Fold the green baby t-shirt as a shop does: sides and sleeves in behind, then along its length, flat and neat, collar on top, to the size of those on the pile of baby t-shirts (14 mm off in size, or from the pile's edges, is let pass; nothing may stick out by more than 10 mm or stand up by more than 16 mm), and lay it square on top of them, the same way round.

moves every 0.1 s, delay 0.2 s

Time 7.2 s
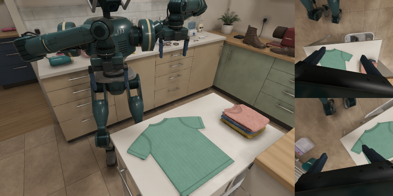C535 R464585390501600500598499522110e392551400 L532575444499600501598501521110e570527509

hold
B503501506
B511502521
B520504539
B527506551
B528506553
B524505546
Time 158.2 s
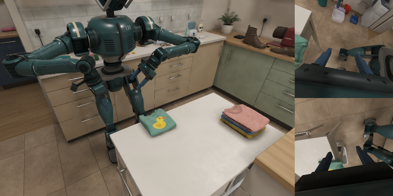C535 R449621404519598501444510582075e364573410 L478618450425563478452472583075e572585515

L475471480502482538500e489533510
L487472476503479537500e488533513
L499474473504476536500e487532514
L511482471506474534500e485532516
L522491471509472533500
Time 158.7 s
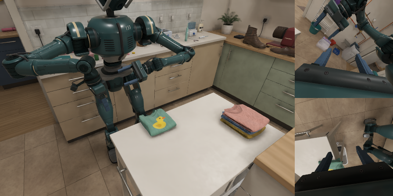C535 R449621404519598501444510582075e364573410 L467604439414509449456437564075e566601520

L531502472511471530500
L537513476513470527500
L541523482514470524500e483522519
L543532489516470521500e482522521
L542540496517471519500
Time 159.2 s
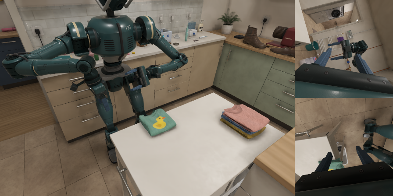C535 R449621404519598501444510582075e364573410 L483608426455489411471408526075e557616530

L539545502517473516500
L535546508517475514500
L531545514517478511500
L526543518516481509500
L521539519515483507500
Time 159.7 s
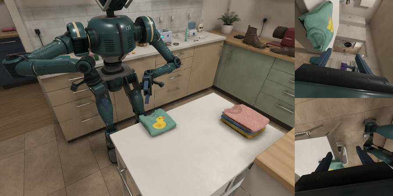C535 R449621404519598501444510582075e364573410 L503631429502514401494401486075e549624540

L515533518513486506500
L511526516510489504500e488506511
L508519513507492503500
L505512509505495502500
L502506504
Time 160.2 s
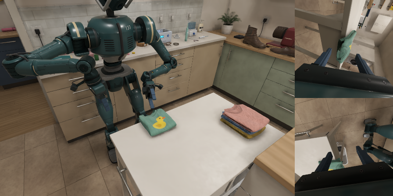C535 R449621404519598501444510582075e364573410 L510647438522534409508406467075e545627546

L500501500501499500500
L500500499
hold
hold
hold
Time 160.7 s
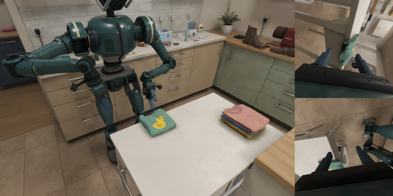C535 R449621404519598501444510582075e364573410 L511649439524538411510407464075e543628547

hold
R502501502500499499500
R506502505502496498500
R511504510503493495500
R516505515504490492500
R521506522506487489500
R525506527507484486500
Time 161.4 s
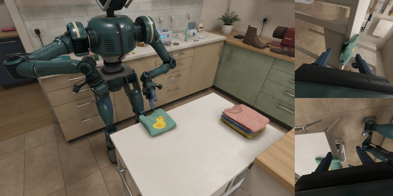C535 R453623408526596507437512577075e364575410 L511649439524538411510407464075e543627547

R529505531507482483500
R533502534507482480500
R535499538507482476500e505515501
R536495539507483472500e506515502
R537490538506485469500
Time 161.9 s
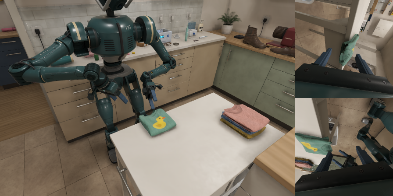C535 R468625423547584527422525558075e367581410 L511649439524538411510407464075e543627547

R537484536504488467500
R535480531503493466500e505523507
R533478524502498465500e504523508
R531477515500504466500e504525510
R527478506498510467500e503527512
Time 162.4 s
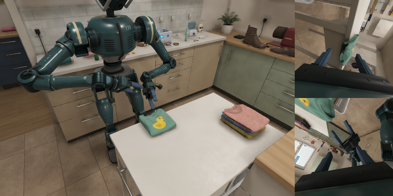C535 R488617441578544545438564544075e370591412 L511649439524537411510407464075e543627547

R523481497497515471500e502527514
R518487488495520476500e501527516
R513493481494524481500e501526518
R506502476493527487500e500525519
R501511473493529494500e499524520
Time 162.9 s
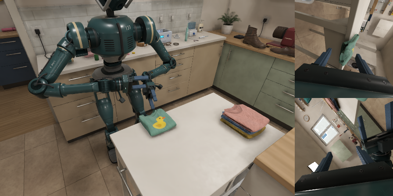C535 R500608439598500521490588546075e372605418 L511649439524538411510407464075e543628547

R496520472493530501500e499522521
R490527474493529506500e499520521
R485533477493526511500e498518521
R482537481494523515500e498517520
R480538486495520518500e498515520
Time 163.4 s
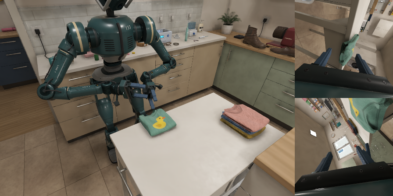C535 R498618426595498470512594532075e371617429 L511649439524538411510407464075e543627547

R478537490496517519500e498513519
R478534495497514518500e499511517
R479531498498512517500e499509515
R482527500499509516500e499507513
R485522502500506514500e499506511
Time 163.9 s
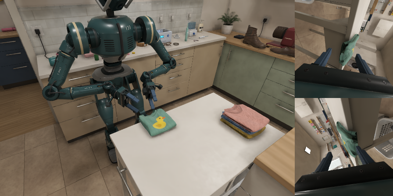C535 R487637420577523441490596525075e370624439 L511649439524538411510407464075e543628547

R488516502500504510500e499504508
R492510502500503506500e499503505
R496505501500501503500e500501502
hold
hold
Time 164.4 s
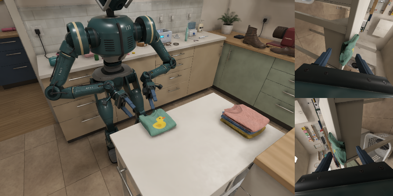C535 R480647421566537435474593526075e370627444 L511649439524538411510407464075e543628547

hold
hold
hold
R501499499
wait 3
R501500499 L500500499499500500500
R503501498499500499500 L501501497498500500500
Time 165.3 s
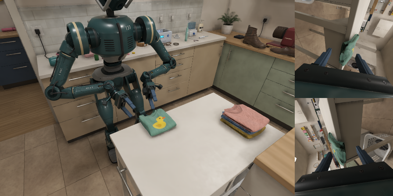C535 R480646421566537435473593526075e370627444 L511649439524538411510407464075e543628547

R505501496498500497500 L502502495497500499500
R506501495497500497500 L503502493496500499500
R507501493497500497500 L503502492495500499500
R508501492496500496500 L503502491495500499500
R510501492496500495500 L503501489495500498500
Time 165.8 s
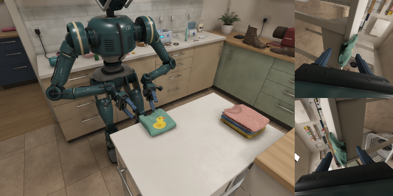C535 R482647419567533434477594523075e371628445 L512650437525533409509405469075e542628547

R510501492496501496500 L504500488494500498500
R511500490496501496500 L505501488494500498500
R512500490496500496500 L505501487495500499500
R512499490497500497500 L504500487496500499500
R511499490498500497500 L504500487496500499500
